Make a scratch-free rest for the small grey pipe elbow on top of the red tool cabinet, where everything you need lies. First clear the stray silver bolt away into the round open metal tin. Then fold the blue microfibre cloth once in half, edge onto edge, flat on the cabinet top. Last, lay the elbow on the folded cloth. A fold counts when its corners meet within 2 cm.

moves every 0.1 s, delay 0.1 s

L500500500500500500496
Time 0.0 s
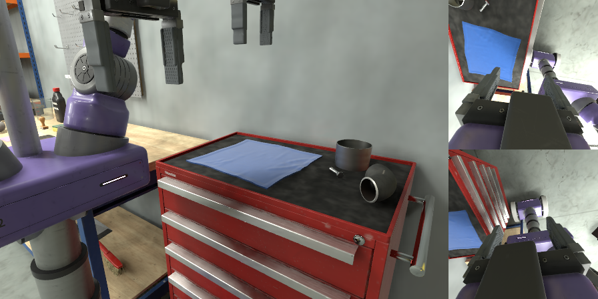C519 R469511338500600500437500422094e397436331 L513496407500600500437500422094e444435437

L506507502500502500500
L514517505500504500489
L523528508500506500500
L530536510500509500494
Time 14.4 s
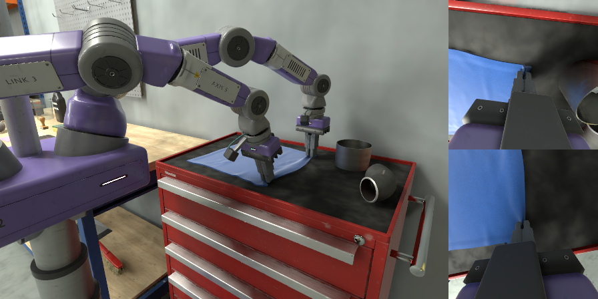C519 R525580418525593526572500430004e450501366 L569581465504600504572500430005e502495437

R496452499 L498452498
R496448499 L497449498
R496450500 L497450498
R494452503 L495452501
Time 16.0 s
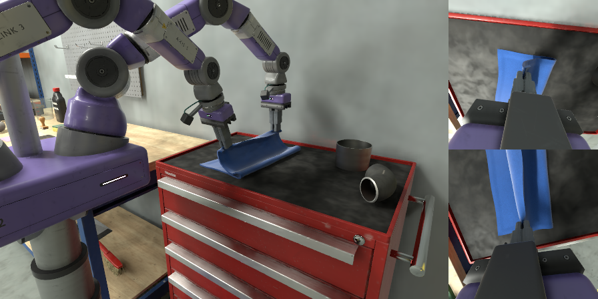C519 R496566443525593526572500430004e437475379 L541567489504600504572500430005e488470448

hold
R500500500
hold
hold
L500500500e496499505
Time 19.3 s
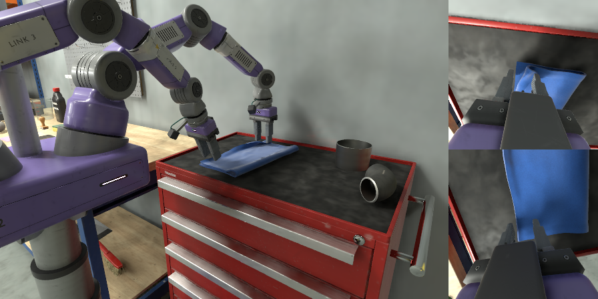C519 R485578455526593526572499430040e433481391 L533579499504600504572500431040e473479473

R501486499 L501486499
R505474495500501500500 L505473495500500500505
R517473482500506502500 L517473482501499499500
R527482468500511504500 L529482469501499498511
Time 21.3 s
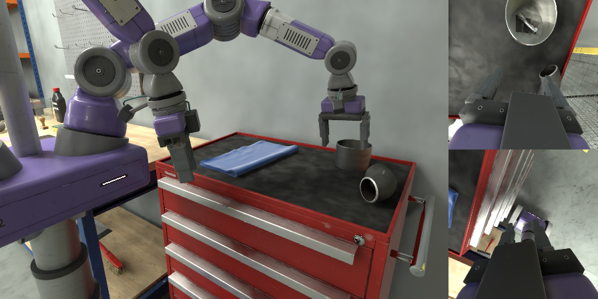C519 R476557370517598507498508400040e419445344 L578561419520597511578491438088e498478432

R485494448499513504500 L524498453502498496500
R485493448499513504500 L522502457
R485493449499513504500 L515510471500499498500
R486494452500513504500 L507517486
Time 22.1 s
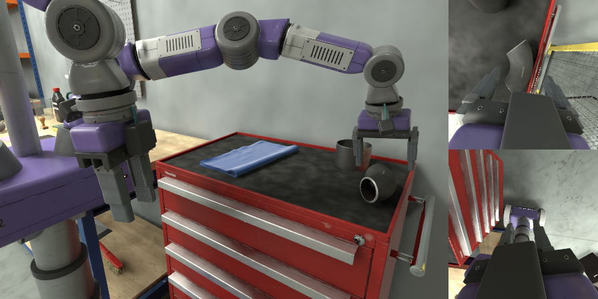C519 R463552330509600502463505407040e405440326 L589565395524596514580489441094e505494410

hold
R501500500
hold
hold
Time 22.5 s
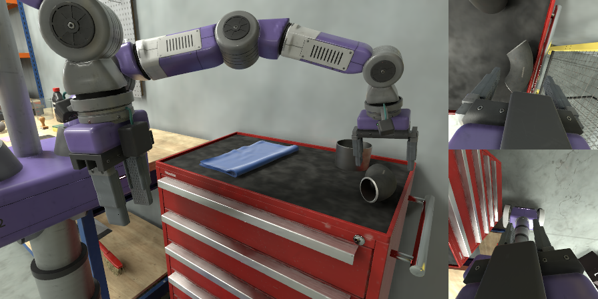C519 R463552330509600501463505407040e405440326 L589565396524596514580488441094e505494411

L502511500501501499496
L504521501502502498493
L504527502
L503527502501501500494
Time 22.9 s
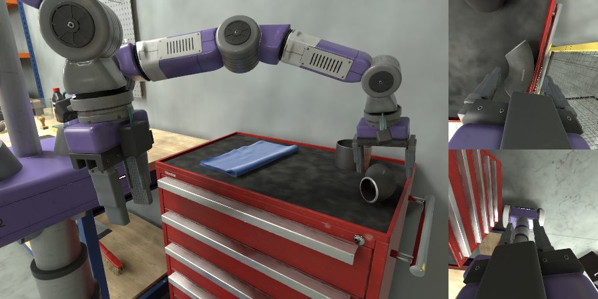C519 R463552330509600501463505407040e405440326 L590572396526595515578488439087e506498410

L502524501500500500500
L502519500
L501511501
hold
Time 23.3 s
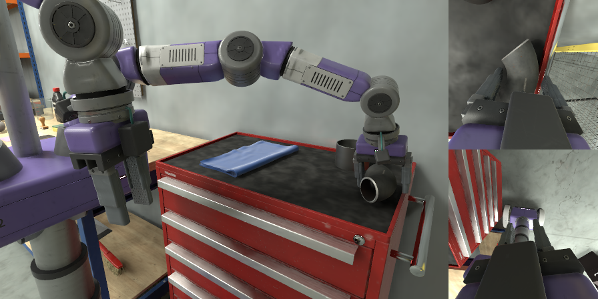C519 R463552330509600501463505407040e405440326 L591580396526595515578488439084e506504409

hold
L500499500500500500460
L500500499500500500460
L500500499500500500460
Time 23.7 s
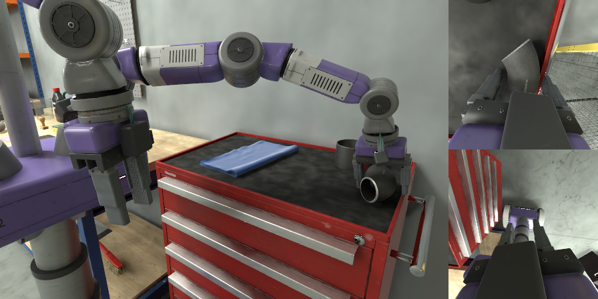C519 R463552330509600501463505407040e405440326 L591580397526595515578488439084e506504409

hold
hold
L500500500500500500470
hold
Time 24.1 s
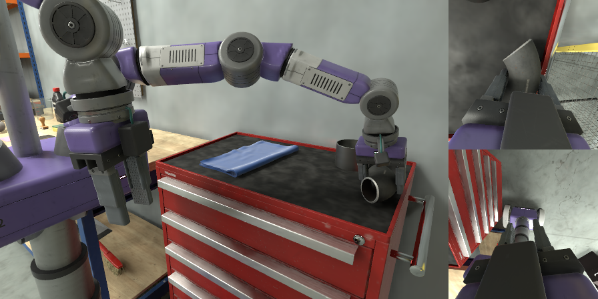C519 R463552330509600501463505407040e405440326 L591580396526595515578488439064e506504409

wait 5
L500487501
L497474503e498478510
L489467512e493459523
L476469521e489449533
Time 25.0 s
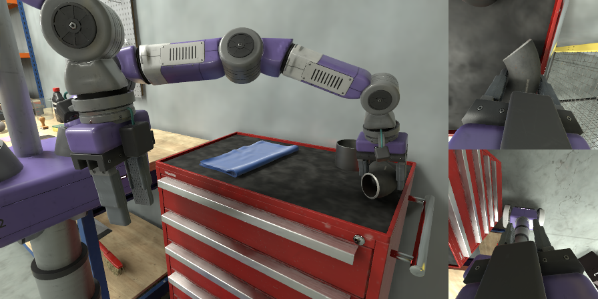C519 R463552330509600501463505407040e405440326 L590576397526595515578488439064e506500410

L468479531
L463490534
L461498537
L461498536
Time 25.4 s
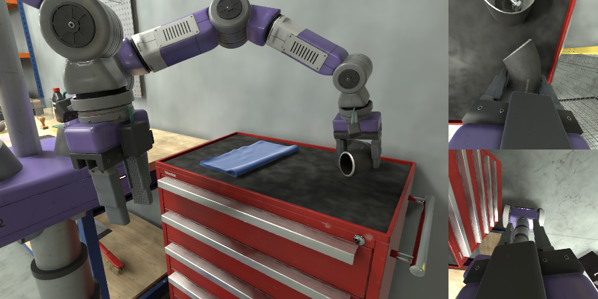C519 R463552330509600501463505407040e405440326 L576568411527595515578488439064e498476428

L460498536
L460498536
L461498536e477477521
L462498536
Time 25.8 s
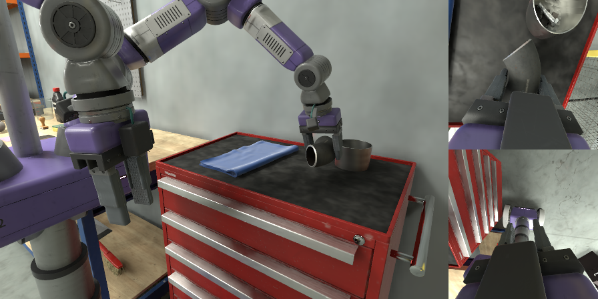C519 R463552330509600501463505407040e405440326 L562568425527595515578488439064e490466435

L461499536
R499500500 L460498536
L461498535
L461498535
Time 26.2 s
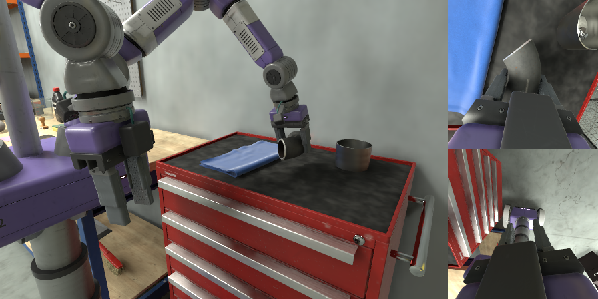C519 R463552330509600501463505407040e405440326 L546568441526595515578488439064e480457442

L461499536
L461499536
L464501533
L467505529
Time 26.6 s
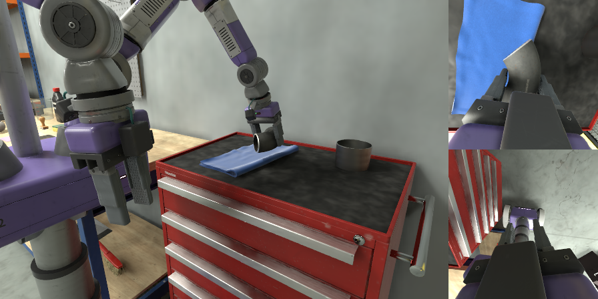C519 R463552330509600501463505407040e405440326 L530568457526595515578488439064e471451447

L479512519e499504507
L491519508e512510502
L499519501e518512496
L501514498e516509492
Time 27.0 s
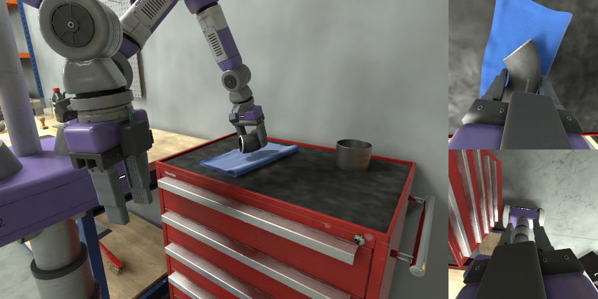C519 R463552330509600501463505407040e405440326 L521574466526595515578488439064e471452449

L500506499e509505494
Le503502498
hold
hold
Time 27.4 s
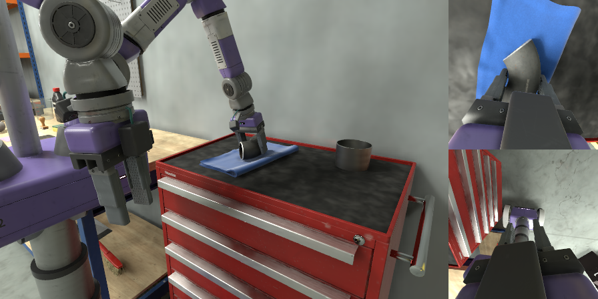C519 R463552330509600501463505407040e405440326 L521578466526595515578488439064e475454447

L500501499500500500526
hold
hold
hold
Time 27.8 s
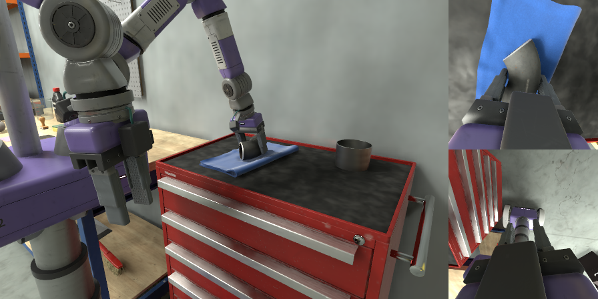C519 R463552330509600501463505407040e405440326 L521578466526595515578488439072e475455446

hold
hold
hold
L499490500
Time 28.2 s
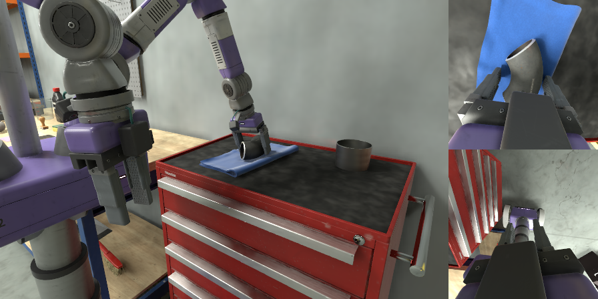C519 R463552330509600501463505407040e405440326 L521578466526595515578488439090e475455446

L497477499
L495465499
L493457496
L486457491
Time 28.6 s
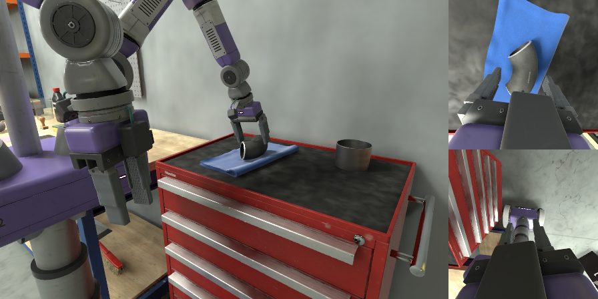C519 R463552330509600501463505407040e405440326 L519564465526595515578488439090e463446448

L477462485
L470470482
L467476480
L471483483
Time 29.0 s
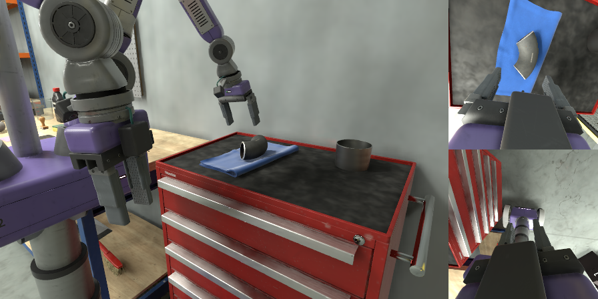C519 R463552330509600501463505407040e405440326 L509552459526595515578488439090e451438440

L479489488
L488495494
hold
L500500499
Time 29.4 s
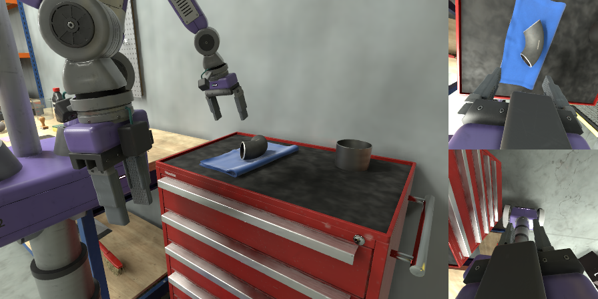C519 R463552330509600501463505407040e405440326 L501547455526595515578488439090e441433433

hold
L500500500
hold
hold
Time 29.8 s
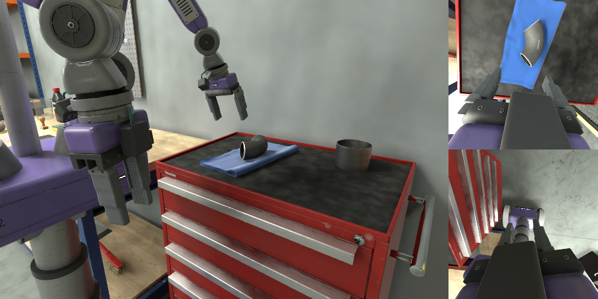C519 R463552330509600501463505407040e405440326 L501547455526595515578488439090e441433433

hold
hold
hold
hold
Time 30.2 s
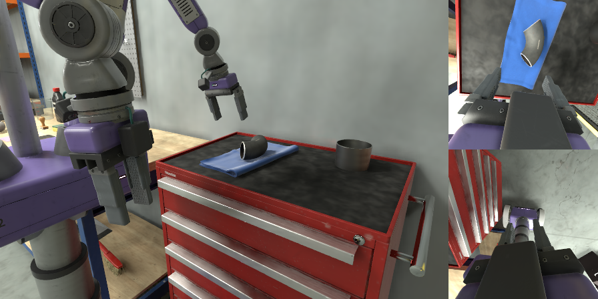C519 R463552330509600501463505407040e405440326 L501547455526595515578488439090e441433433

hold
hold
hold
hold
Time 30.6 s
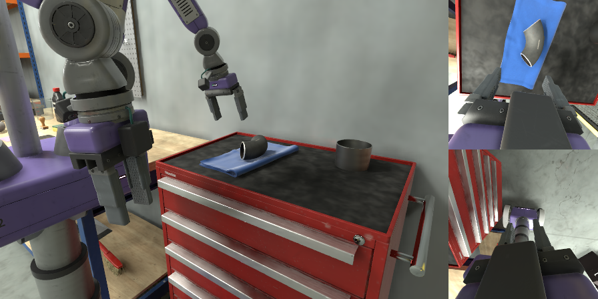C519 R463552330509600501463505407040e405440326 L501547455526595515578488439090e441433433

done
